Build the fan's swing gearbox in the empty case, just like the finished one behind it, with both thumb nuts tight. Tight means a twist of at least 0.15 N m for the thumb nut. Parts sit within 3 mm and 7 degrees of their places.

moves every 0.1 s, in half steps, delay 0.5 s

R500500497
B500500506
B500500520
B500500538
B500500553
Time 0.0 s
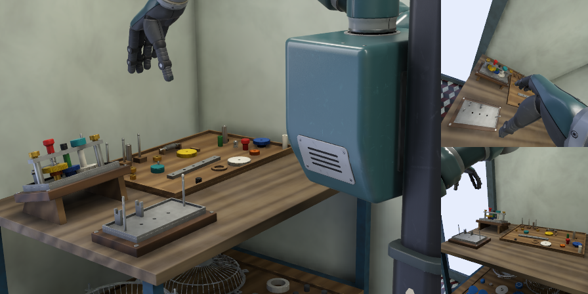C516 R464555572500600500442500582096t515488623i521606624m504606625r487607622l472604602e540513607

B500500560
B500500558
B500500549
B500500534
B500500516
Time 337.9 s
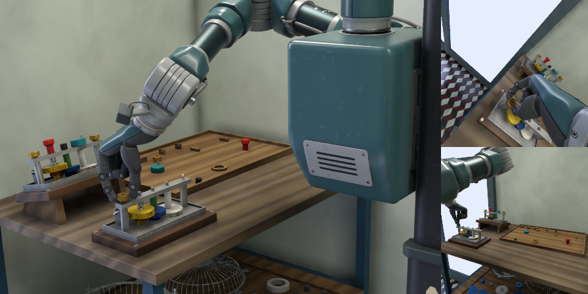C516 R451605554500600500415500553000t503536624i529557625m507544572r491540565l479541557e514528607

Rt510504498i494495497
Rt510505498i494494498
Rt510507498i495493498
hold
Rt504499500i497500500
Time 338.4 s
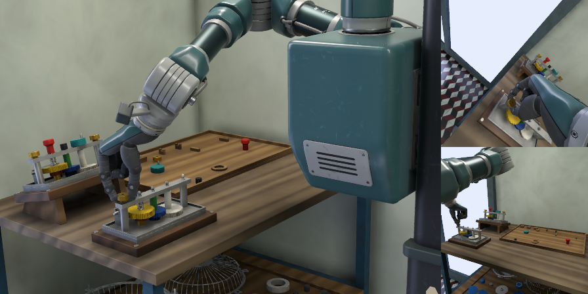C516 R451605554500600500415500552002t506535624i525559626m507544572r491540565l479541557e514528607

Rt502496500i498503500
Rt502495500i499504500
Rt498496499i502503499
Rt492499499i508501499
Rt486504500i512497500
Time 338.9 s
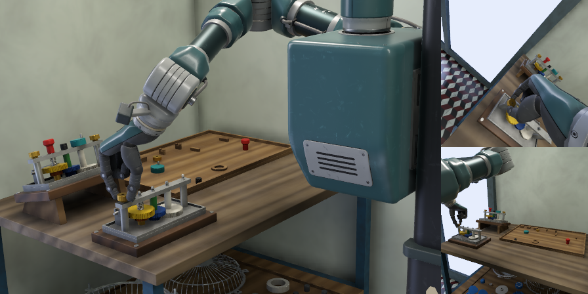C516 R451605554500600500415500553007t515531624i516562626m507544572r491540565l479541557e514528607

Rt485507500i513494500
Rt492508500i508493500
Rt500508500i501492499
Rt506509499i496491498
Rt507509499i494491498
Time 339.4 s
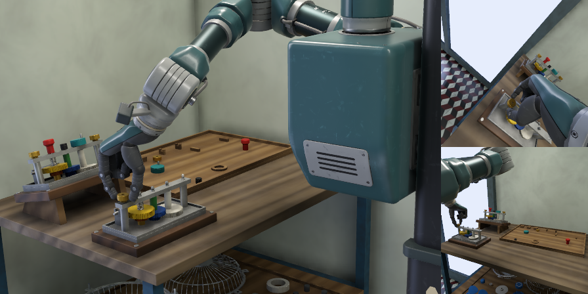C516 R451605554500600500415500553014t512527624i520566625m507544572r491540565l479541557e514528607

Rt507505500i496494499
Rt507504499i496495498
Rt508503499i496495498
Rt509504498i495496497
Rt510504498i494495497
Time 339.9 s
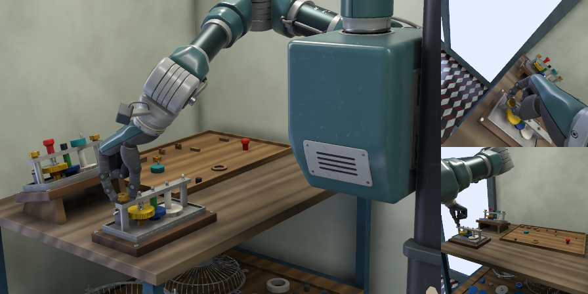C516 R451605554500600500415500553000t503537624i528556625m507544572r491540565l479541557e514528607

Rt510505498i494495497
Rt509506498i494493498
Rt508507498
Rt507508498i498492498
Rt503498500i498502500
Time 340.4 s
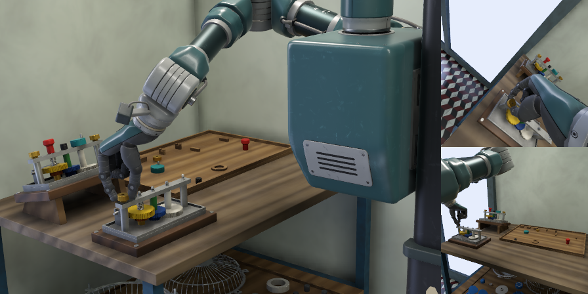C516 R451605554500600500415500552003t507534624i524559626m507544572r491540565l479541557e514528607

Rt502495500i499504500
Rt500495500
Rt494497500i505502500
Rt488501500i511499500
Rt485506500i514495500
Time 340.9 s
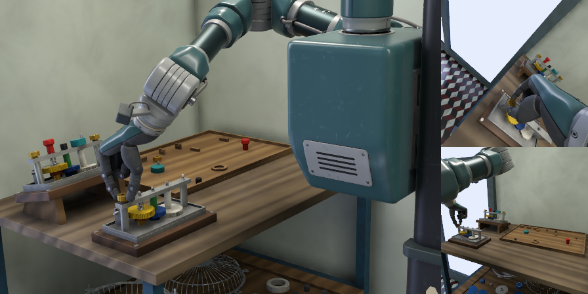C516 R451605554500600500415500553007t516531624i516562626m507544572r491540565l479541557e514528607

Rt489508500i510493500
Rt496508500i503492499
Rt504509499i497491498
Rt507509499i495491498
Rt508505499i496494498
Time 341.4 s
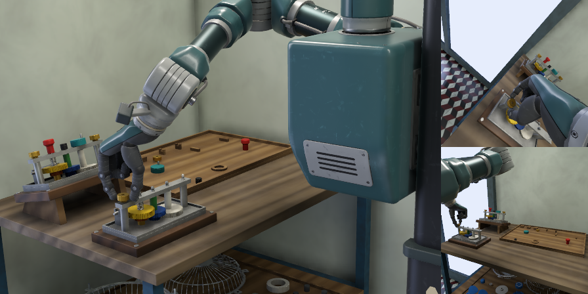C516 R451605554500600500415500553013t509527624i523565626m507544572r491540565l479541557e514528607

Ri496495498
Rt508503499i496495498
Rt508504499i495495498
Rt509504498i494495497
Rt510505498i494495497
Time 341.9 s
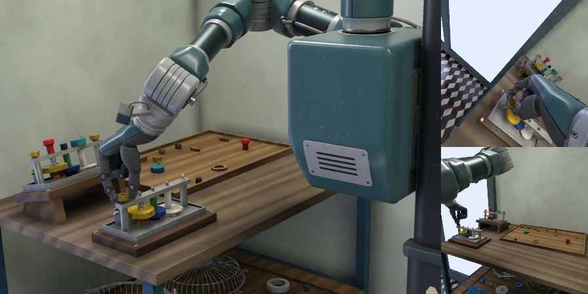C516 R451605554500600500415500553000t503537624i527557626m507544572r491540565l479541557e514528607

Rt510506498i494494497
R501500499t509507498i496493498
hold
Rt503499500i498501500
Rt502496500i498503500
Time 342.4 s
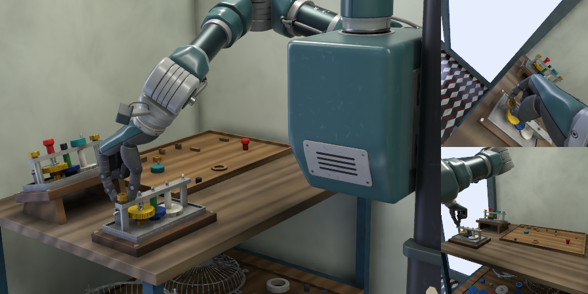C516 R451605554500600500415500553004t508533624i522560626m507544572r491540565l479541557e514528607

Rt502495500i499504500
Rt498496500i503503500
Rt491500500i509500500
Rt485504500i513496500
Rt486507500i512494500
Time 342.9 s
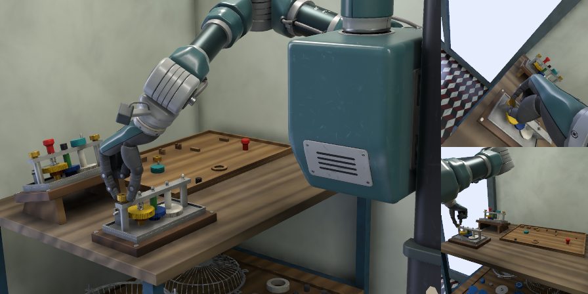C516 R451605554500600500415500552008t515530624i516563626m507544572r491540565l479541557e514528607

Rt493508499i506493499
Rt501509499i499492498
Rt506510499i495490498
Rt508506500
Rt507504500i496494499
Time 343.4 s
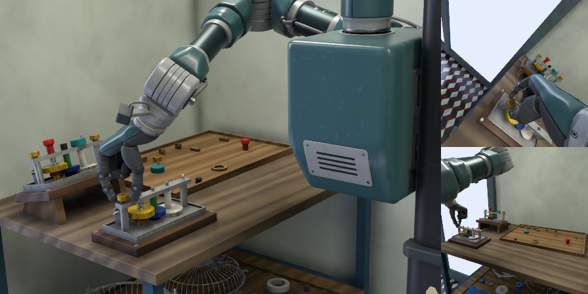C516 R451605554500600500415500553011t506528624i526564626m507544572r491540565l479541557e514528607

Rt508503499i496495498
Rt508504499i495495498
Rt509504498i495495497
Rt509505498i494495497
Rt510505498i494494497
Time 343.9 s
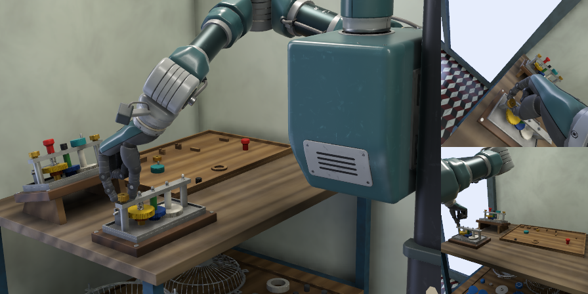C516 R451605554500600500415500553000t504537624i527557626m507544572r491540565l479541557e514528607

Rt509506498i494493498
Rt508507498
Rt505500500i498500500
Rt503497500i499502500
Rt502495500i499505500
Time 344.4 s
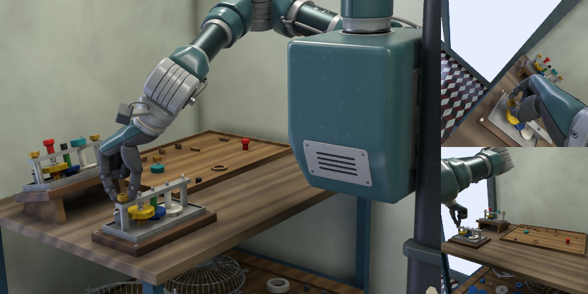C516 R451605554500600500415500553005t509533624i521561626m507544572r491540565l479541557e514528607

Rt499496499i500504499
Rt493498500i506502500
Rt487503500i512498500
Rt485506500i514494500
Rt490508500i509492500
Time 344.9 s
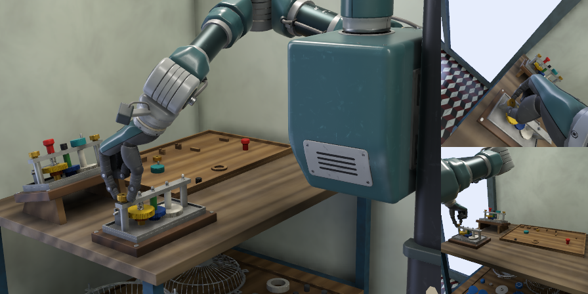C516 R451605554500600500415500553010t516529624i515563626m507544572r491540565l479541557e514528607

Rt498508500i502492499
Rt505509499i496491498
Rt508509499i495491498
Rt507505499i496494498
Ri496495498
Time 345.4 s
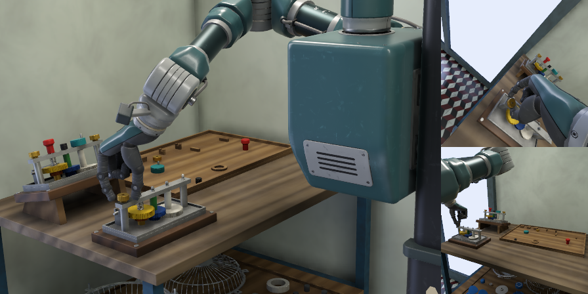C516 R451605554500600500415500553009t503530624i528563626m507544572r491540565l479541557e514528607

Rt508503500i496495498
Rt508504499i495495498
Rt509504499i495495498
Rt509505498i495495497
Rt509506498i495494497
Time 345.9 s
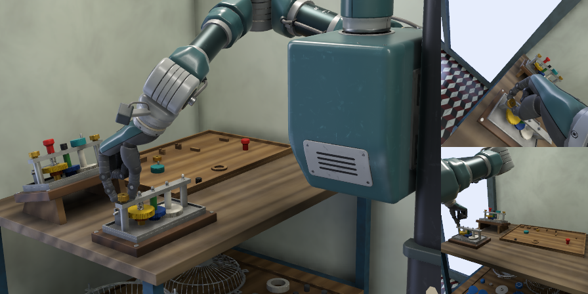C516 R451605554500600500415500553000t504536624i527557626m507544572r491540565l479541557e514528607

Ri496493497
Rt507507498
Rt502498500i498501500
Rt501495500i500504500
R501500496i501505500
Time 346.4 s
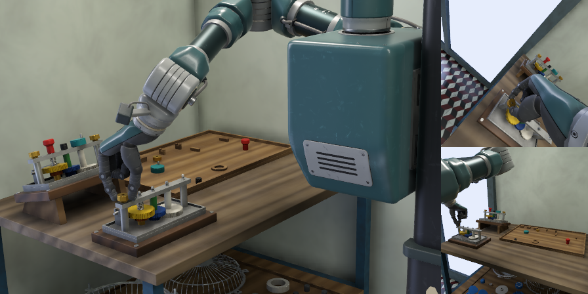C516 R451605554500600500415500553005t509533624i521561626m507544572r491540565l479541557e514528607

Rt496497500i504502500
Rt491501500i508499500
Rt488505500i511495500
Rt490507500i510494500
Rt497508499i504493499
